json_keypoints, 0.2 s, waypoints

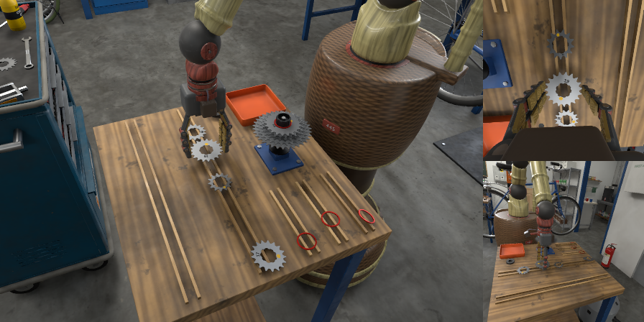R 579 -130 43, 0 0 -100, 92 -39 0, 79. Base. Camera 1000 391 668, -51 -48 -71, -71 71 3
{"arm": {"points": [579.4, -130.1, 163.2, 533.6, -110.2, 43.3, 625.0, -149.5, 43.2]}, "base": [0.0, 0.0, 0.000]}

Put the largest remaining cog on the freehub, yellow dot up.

{"arm": {"points": [558.6, -108.6, 253.2, 524.7, -76.0, 133.4, 591.5, -141.3, 133.1]}, "base": [0.4, 0.6, 0.000]}
